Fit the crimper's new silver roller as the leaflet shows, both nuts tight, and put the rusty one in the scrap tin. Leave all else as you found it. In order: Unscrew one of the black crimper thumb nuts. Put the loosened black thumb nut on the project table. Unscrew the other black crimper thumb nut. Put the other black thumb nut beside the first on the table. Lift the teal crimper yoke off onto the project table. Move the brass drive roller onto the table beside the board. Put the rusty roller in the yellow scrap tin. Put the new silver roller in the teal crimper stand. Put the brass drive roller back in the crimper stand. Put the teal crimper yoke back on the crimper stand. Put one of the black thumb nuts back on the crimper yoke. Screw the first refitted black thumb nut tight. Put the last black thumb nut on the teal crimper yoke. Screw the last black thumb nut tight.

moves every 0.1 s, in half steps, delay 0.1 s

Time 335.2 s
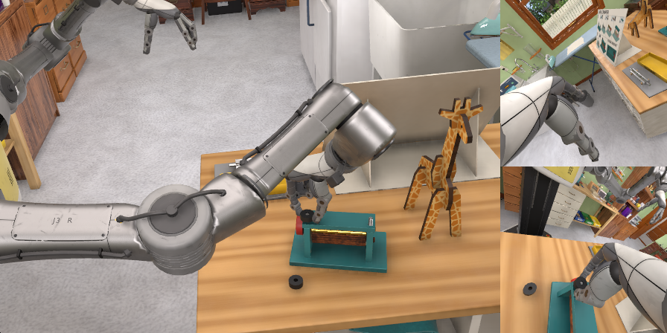C533 R516662451499600501423498563012t515530634i517568636m507548568r489547560e466619391 L437623585500600500402500482104t509510633i525388635m506387635r489387631e345624607

Rt501513496
R497494497t501513496
Rt501513497
Rt501513497
R497498497t501513497
Rt501513497
Rt501513496
Rt501513496
Rt501513496
Rt501513497
hold
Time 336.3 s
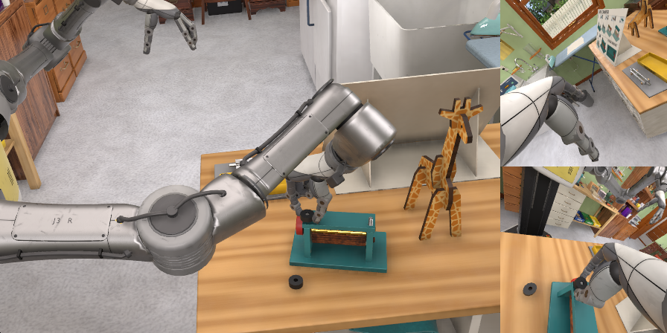C533 R516662451498600501423498563013t515529634i517569636m507548568r489547560e466619391 L437623585500600500402500482104t509510633i525388635m506387635r489387631e345625607

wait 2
Rt501513497
Rt501513497
Rt501513497
Rt501513496
Rt501513496
Rt501513497
Rt501513497
Rt501513497
Rt501513497
Rt501513497
Rt501513497
R497498497t501507499i501492498
Rt500500499i500499500
Rt500499500i500501500
hold
Rt500499500i500501500
hold
Rt499495500i500505500m500500501
Rt499493500i500509499m500500502r500498505
Rt498490500i499511499m500498508
Rt499491500i500510500m500498508r500499506
